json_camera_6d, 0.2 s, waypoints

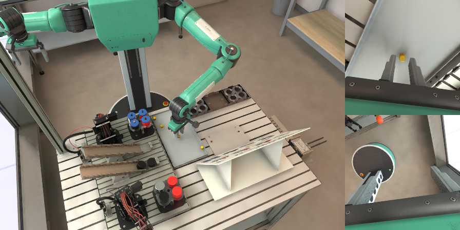R -633 -247 1173, 1 61 79, -98 17 -13, 110. L 34 93 1313, 2 62 79, -69 58 -44, 26. Base. Camera 1926, -1 -62 -78
{"right": {"position": [-0.633, -0.247, 1.173], "rotation": [0.211, 0.771, -0.601, -0.977, 0.170, -0.126], "gripper": 0.110}, "left": {"position": [0.034, 0.093, 1.313], "rotation": [0.723, 0.536, -0.437, -0.691, 0.576, -0.437], "gripper": 0.026}, "base": [0.000, 0.000, 0.000]}

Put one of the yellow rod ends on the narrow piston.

{"right": {"position": [-0.633, -0.246, 1.173], "rotation": [0.211, 0.771, -0.600, -0.977, 0.170, -0.126], "gripper": 0.110}, "left": {"position": [0.034, 0.098, 1.319], "rotation": [0.724, 0.534, -0.437, -0.690, 0.575, -0.439], "gripper": 0.026}, "base": [0.000, 0.000, 0.000]}
